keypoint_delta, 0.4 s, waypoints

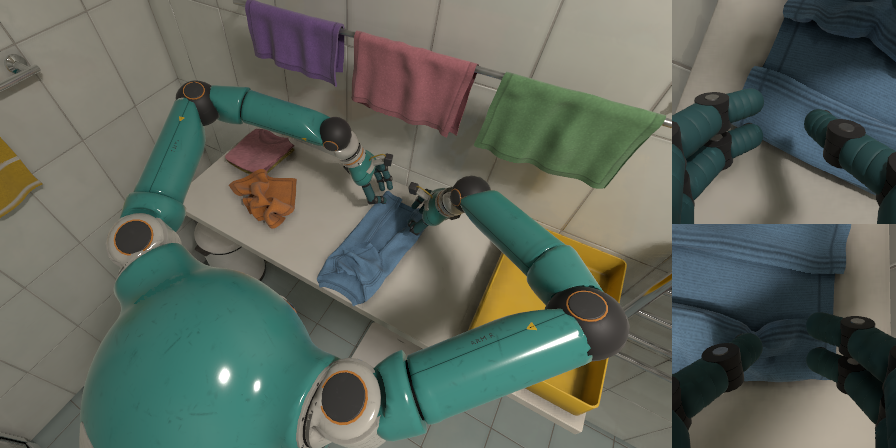R 182 743 595, -26 84 47, 47 -32 82, 25, tips 0 -22 145, 12 21 147, -12 21 147. L 106 738 667, 52 86 4, -23 18 -96, 24, tips 0 21 145, 12 -20 147, -12 -20 147. Base. Camera 1667, -2 79 61, 100 2 0

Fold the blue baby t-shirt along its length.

R511499521503496512516506495t500499499i500501499m500499500 L510507519498500505512491488t500498500i500501500m500501500
